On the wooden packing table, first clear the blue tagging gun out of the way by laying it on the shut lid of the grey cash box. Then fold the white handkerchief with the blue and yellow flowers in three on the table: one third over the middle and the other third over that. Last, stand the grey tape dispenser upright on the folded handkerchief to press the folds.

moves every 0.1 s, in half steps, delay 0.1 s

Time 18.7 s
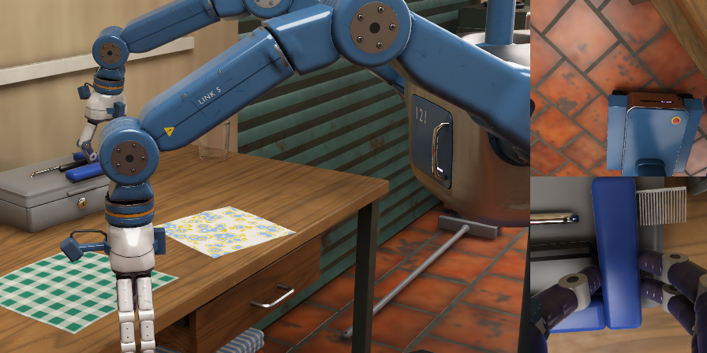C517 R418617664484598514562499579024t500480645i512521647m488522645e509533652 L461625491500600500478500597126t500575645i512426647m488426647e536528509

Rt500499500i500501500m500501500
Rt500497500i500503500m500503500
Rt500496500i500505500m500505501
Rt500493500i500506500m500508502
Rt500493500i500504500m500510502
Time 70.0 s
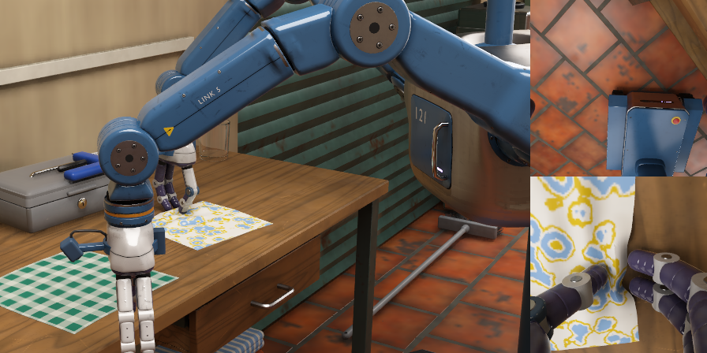C517 R458638653500600500428500569015t500483645i512515647m488516647e520524667 L461625491500600500478500597126t500575645i512426647m488426647e536528508

Rt500505500i500495500m500495500
hold
Rt500505500i500494500m500495500
Rt500505500i500494500m500495500
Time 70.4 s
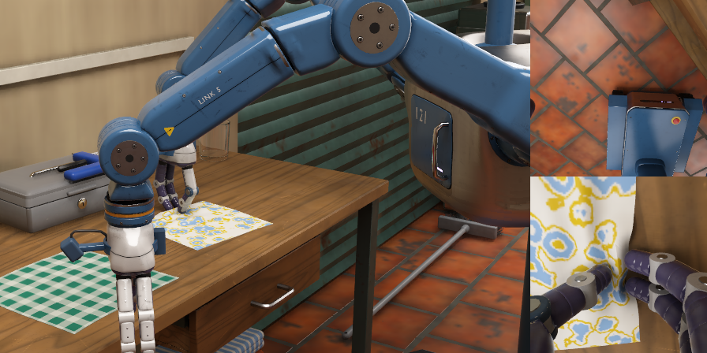C517 R458638653500600500428500569008t500487645i512512647m488512647e520524667 L461625491500600500478500597126t500575645i512426647m488426647e536528509

Rt500505500i500495500m500495500
Rt500505500i500494500m500495500
Rt500505500i500494500m500495500
Rt500505500i500494500m500495500
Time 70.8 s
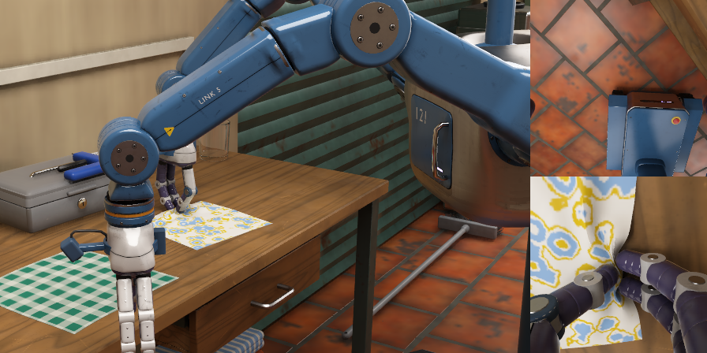C517 R458638652500600500428500569000t500492646i512505647m488506647e520524667 L461625491500600500478500597126t500575645i512426647m488426647e536528509

Rt500506500m500494500
Rt500503499i500497499m500498499
Rt500507497i500493497m500494497
Rt500511495i500490496m500491496
Rt500512494i500489495
Rt500512495
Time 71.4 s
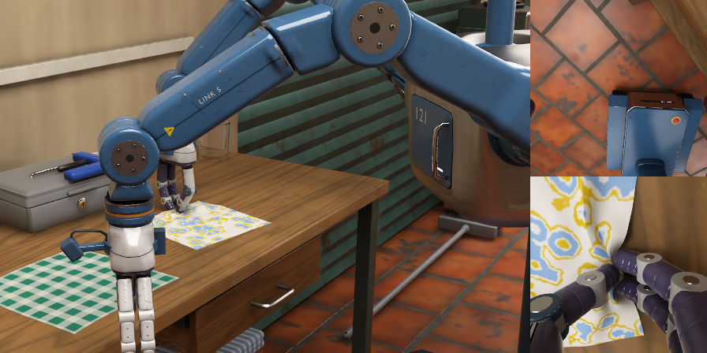C517 R458638652500600500428500569000t500493647i512504648m488504647e521524667 L461625491500600500478500597126t500575645i512426647m488426647e536528509

Rm500491496
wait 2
R510490502503500501500
R514480498506500504500
R517470495507500506500
R522468490507500506500
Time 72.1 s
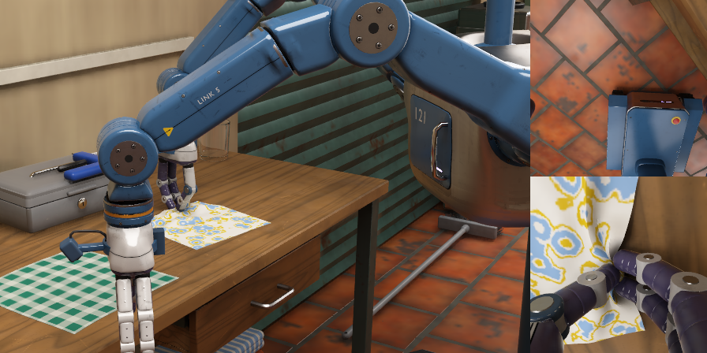C517 R459636652498600502427497569000t500493647i512504648m488504647e523521667 L460625491500600500478500597126t500575645i512426647m488426647e536528509

R526472489508502508500
R527478488508502508500
R527482488507500506500
R526484489504500505500
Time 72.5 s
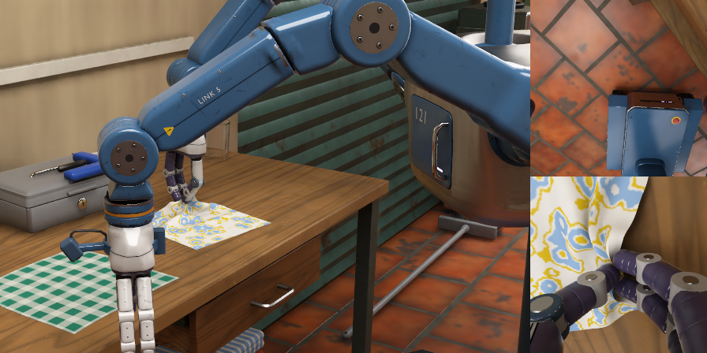C517 R462631649493600507428490569000t500493647i512504648m488504647e526516666 L461625491500600500478500597126t500575645i512426647m488426647e536528509

R517490495
hold
hold
hold
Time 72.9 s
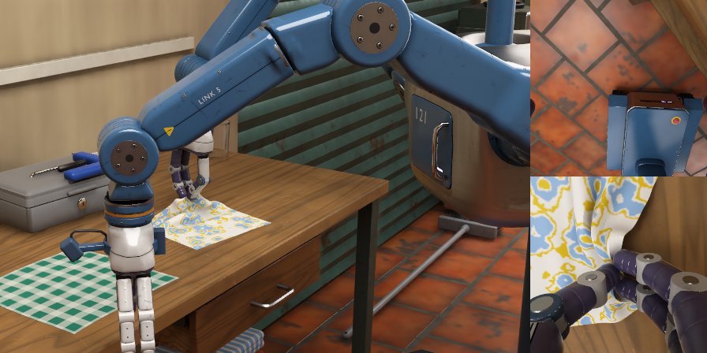C517 R465629646490599509428487568000t500493647i512504648m488504647e528513665 L461625491500600500478500597126t500575645i512426647m488426647e536528509

hold
R521502488504500505500
R533508475508500508500
R535514471
